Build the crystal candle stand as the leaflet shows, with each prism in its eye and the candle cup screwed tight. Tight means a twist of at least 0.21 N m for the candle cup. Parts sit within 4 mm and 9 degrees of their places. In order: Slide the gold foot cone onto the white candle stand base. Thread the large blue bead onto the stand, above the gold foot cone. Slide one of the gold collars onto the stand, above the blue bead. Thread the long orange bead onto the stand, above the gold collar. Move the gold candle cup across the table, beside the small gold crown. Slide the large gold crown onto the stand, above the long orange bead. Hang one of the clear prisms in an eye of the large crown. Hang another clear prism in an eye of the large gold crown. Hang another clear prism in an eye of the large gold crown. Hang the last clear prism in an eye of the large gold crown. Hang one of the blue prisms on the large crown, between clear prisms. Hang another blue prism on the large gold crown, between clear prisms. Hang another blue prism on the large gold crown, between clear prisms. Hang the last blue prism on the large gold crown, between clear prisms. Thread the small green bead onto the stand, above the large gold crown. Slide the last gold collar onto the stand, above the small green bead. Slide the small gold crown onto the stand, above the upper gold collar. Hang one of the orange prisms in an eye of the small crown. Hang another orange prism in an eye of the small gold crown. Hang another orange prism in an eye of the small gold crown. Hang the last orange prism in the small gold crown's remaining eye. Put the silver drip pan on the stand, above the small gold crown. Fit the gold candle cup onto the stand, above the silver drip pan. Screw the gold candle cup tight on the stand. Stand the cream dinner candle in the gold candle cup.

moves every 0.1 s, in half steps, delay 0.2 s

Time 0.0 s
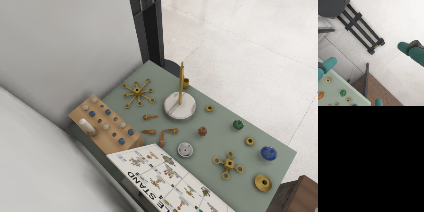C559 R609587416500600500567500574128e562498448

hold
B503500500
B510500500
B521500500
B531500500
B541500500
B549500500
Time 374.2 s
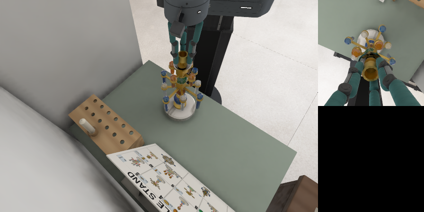C559 R512598351500600500406500466031e548487380

R500504500500536500500
hold
hold
hold
R500504500500526500500
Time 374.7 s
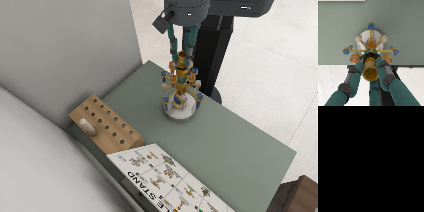C559 R512598351500600500400500498031e548488380

R500504500500550500500
R500504500500560500500
R500504500500560500500
R500504500500560500500
R500504500500562500500
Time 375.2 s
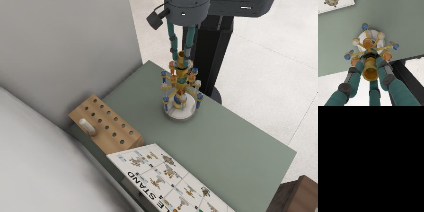C559 R512598351500600500406500533031e548488380

R500504500500562500500
R500504500500556500500
R500504500500536500500
hold
hold
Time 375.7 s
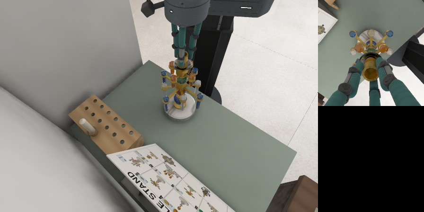C559 R512598351499600500435500576031e548488380

hold
R500502500502500499514
R500500500
hold
R500498500498496501500
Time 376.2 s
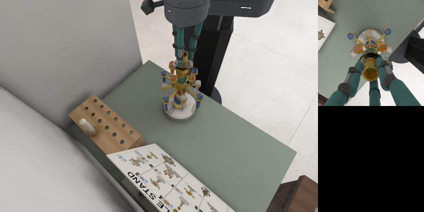C559 R512599351500600501437499578037e548488379

R500498500498484501500
R500500500500466500500
R500500500502438499500
R500500500500414500500
R500500500499404498500
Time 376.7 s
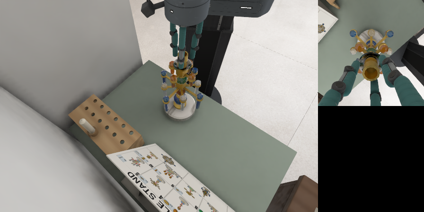C559 R512598351500600501419500559045e548488379

R500500500500402500500
R498500501500402500500
R498500501500402500500
R500500500500404500500
R500502500500402500500
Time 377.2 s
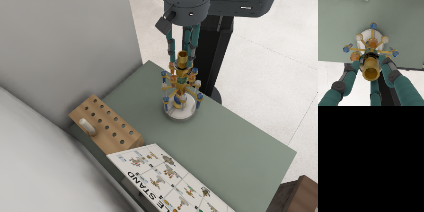C559 R512598351500600500404500473045e547487380

R500500500500402500500
R500500500500404500500e502502499
R500500500500404500500
R503500501500404500500
R500500500502402499500
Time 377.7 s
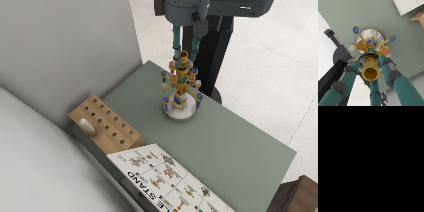C559 R512598351499600500462500407045e547487380

R497500499502402499500
R500500500499402498500
R501500502499404498500
R501500502500404500500
R500500500500402500500
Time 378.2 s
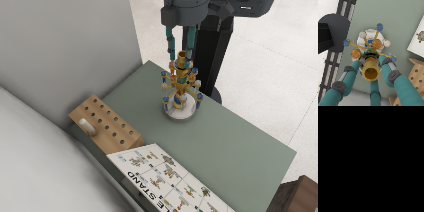C559 R512598351500600500550500414045e546486380

R499500498500402500500
R499500498500404500500
R500500500500404500500
R500500500500402500500
R500502500502402499500
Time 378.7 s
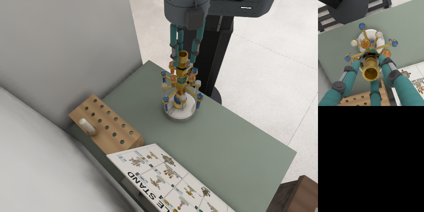C559 R512598351500600500599500487045e545486381

R500502500502404499500
R500500500500402500500e497500502
R500500500499404498500e499500503
R501500502500404500500e493500504
R500500500500404500500e490498506
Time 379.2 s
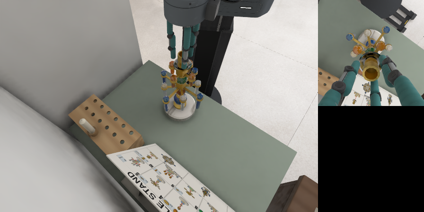C559 R512598351500600500571500570045e543486382

R499500498500402500500
R500500500500406500500
R501500502500428500500
R500500500500452500500
R500500500500476500500
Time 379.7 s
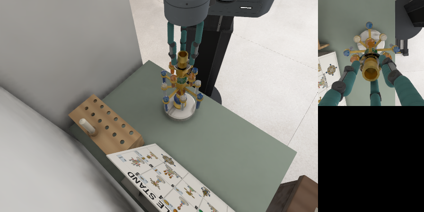C559 R512598351500600500495500600045e540485384

hold
R500500500
R500500500500500500484
hold
hold
hold
